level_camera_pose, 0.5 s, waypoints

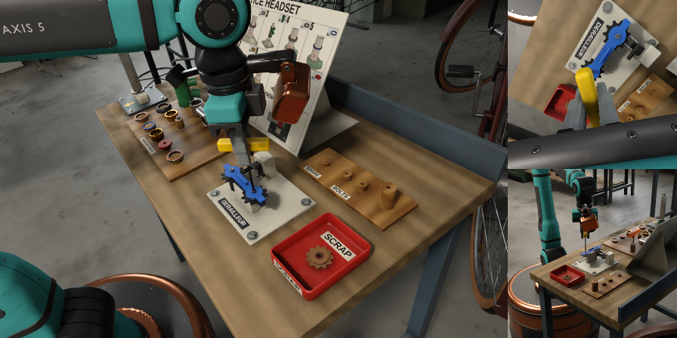R -66 336 444, 2 100 0, 17 0 98, 15. Camera 1291, -10 64 76, 99 15 0
R483584361502600500517500598015

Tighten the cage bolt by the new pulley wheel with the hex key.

R483584361502600500544500590000
